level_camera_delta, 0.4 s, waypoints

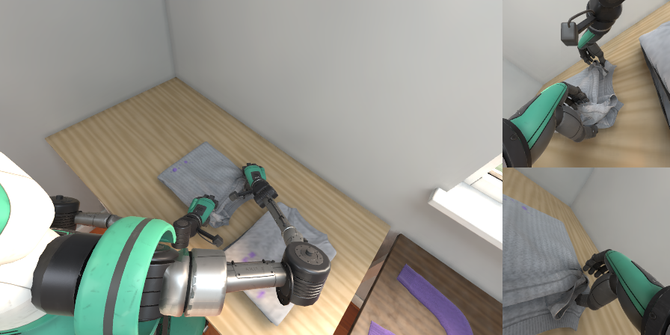R 76 846 576, -7 94 34, -20 -35 92, 49, tips 15 14 124, 21 79 125, 4 79 125, -13 79 122, -28 81 109. L -57 848 416, 9 96 27, -30 28 -91, 49, tips 15 -15 124, 21 -79 126, 4 -79 125, -13 -79 122, -28 -81 109. Base. Camera 887, 9 79 60, 99 -11 0

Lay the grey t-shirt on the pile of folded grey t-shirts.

R509485490492500498499t500501500m500501500r500500500l500500500 L509485491495503502499t500501500i500500500m501500500r500500500l500500500 B500500500
